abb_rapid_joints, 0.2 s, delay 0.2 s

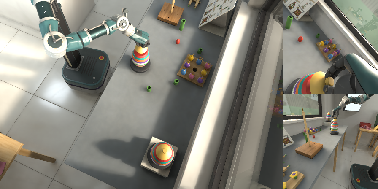R joints 56 57 -74 107 38 -54 50, 567 -181 1023, 7 0 -100, 98 19 6, 12, tips 14 29 124, 23 56 125, 7 57 126, -10 43 56, -22 42 50. Torso joints 867. Base. Camera 699 -900 2061, -6 37 -93, 97 23 4
MoveAbsJ [56.0,56.7,-74.1,107.3,37.8,-53.8,50.1], vmax, fine, tool0;
g_MoveTo 12.2;
Set_thumb [14.2,29.1,124.3];
Set_index [23.1,55.8,124.8];
Set_middle [6.7,56.9,125.8];
Set_ring [-10.0,42.8,55.6];
Set_little [-21.6,42.1,50.3];
Set_torso [866.6];
Set_base [0.0,0.0,0.0];

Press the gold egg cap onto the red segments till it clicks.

MoveAbsJ [56.0,56.8,-74.2,107.3,37.7,-53.9,50.0], vmax, fine, tool0;
g_MoveTo 0.4;
Set_thumb [14.9,50.0,117.4];
Set_index [21.5,47.7,121.4];
Set_middle [5.7,45.5,120.5];
Set_ring [-10.1,42.1,55.9];
Set_little [-21.1,41.6,50.9];
Set_base [-0.2,-0.1,0.0];
